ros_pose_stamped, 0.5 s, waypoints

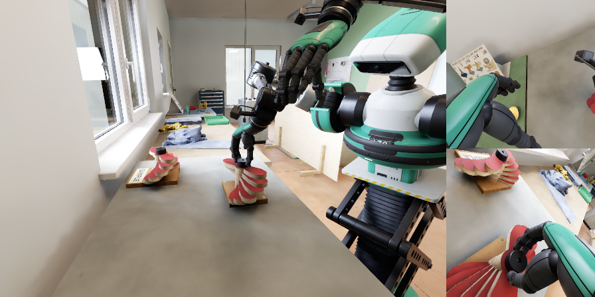R 486 -245 122, -1 0 -100, -2 -100 0, 34, tips 15 19 124, 25 68 125, 7 69 126, -10 43 56, -22 42 51. L 524 -10 333, 0 0 -100, -100 0 0, 96, tips 15 12 123, 21 -106 124, 4 -106 125, -13 -107 122, -28 -104 102. Base. Camera 897 276 362, -52 -80 -29, -84 55 -2
right_pose: {position: {x: 0.4857, y: -0.2448, z: 0.1221}, orientation: {x: 1.000, y: -0.011, z: -0.005, w: 0.001}}
right_gripper: {position: 0.0345}
right_thumb: {thumb_x: 0.0153, thumb_y: 0.0192, thumb_z: 0.1243}
right_index: {index_x: 0.0251, index_y: 0.0682, index_z: 0.1254}
right_middle: {middle_x: 0.0072, middle_y: 0.0692, middle_z: 0.1263}
right_ring: {ring_x: -0.0100, ring_y: 0.0432, ring_z: 0.0557}
right_little: {little_x: -0.0219, little_y: 0.0423, little_z: 0.0508}
left_pose: {position: {x: 0.5240, y: -0.0097, z: 0.3325}, orientation: {x: 0.707, y: -0.707, z: 0.000, w: 0.000}}
left_gripper: {position: 0.0960}
left_thumb: {thumb_x: 0.0151, thumb_y: 0.0120, thumb_z: 0.1231}
left_index: {index_x: 0.0211, index_y: -0.1057, index_z: 0.1242}
left_middle: {middle_x: 0.0040, middle_y: -0.1062, middle_z: 0.1253}
left_ring: {ring_x: -0.0125, ring_y: -0.1069, ring_z: 0.1215}
left_little: {little_x: -0.0281, little_y: -0.1044, little_z: 0.1022}
base: {forward: 0.0000, left: 0.0000, turn_left: 0.000}

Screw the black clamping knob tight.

right_pose: {position: {x: 0.4870, y: -0.2434, z: 0.1208}, orientation: {x: 0.911, y: 0.412, z: -0.006, w: -0.005}}
right_gripper: {position: 0.0474}
right_thumb: {thumb_x: 0.0153, thumb_y: 0.0163, thumb_z: 0.1243}
right_index: {index_x: 0.0236, index_y: 0.0781, index_z: 0.1254}
right_middle: {middle_x: 0.0065, middle_y: 0.0794, middle_z: 0.1252}
right_ring: {ring_x: -0.0100, ring_y: 0.0410, ring_z: 0.0609}
right_little: {little_x: -0.0215, little_y: 0.0403, little_z: 0.0560}
left_pose: {position: {x: 0.5241, y: -0.0097, z: 0.3322}, orientation: {x: 0.707, y: -0.707, z: 0.000, w: 0.000}}
